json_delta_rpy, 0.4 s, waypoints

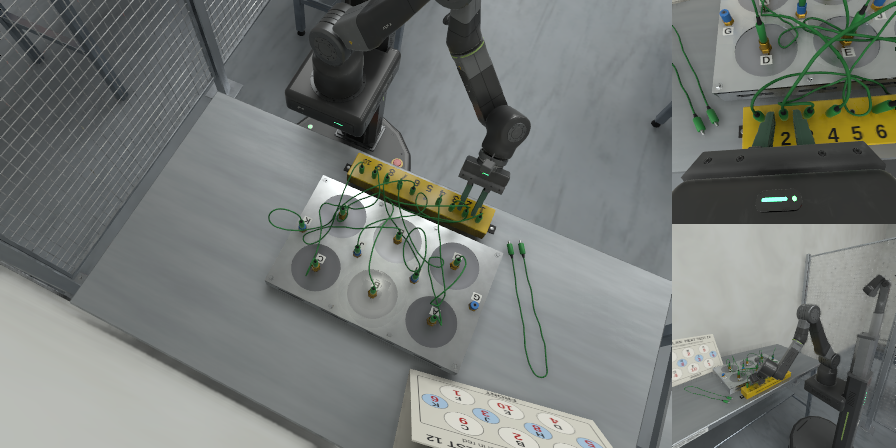R 312 489 66, 64 -1 -77, 0 -100 1, 25. Base. Camera 909 418 1195, -34 -17 -93, -44 90 0

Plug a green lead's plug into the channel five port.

{"arm": {"position": {"x": 6.5, "y": -25.4, "z": 71.8}, "rotation": {"roll": 0.0, "pitch": -0.1, "yaw": -0.4}}, "base": {"forward": -0.1, "left": 0.0, "turn_left": 0.0}}
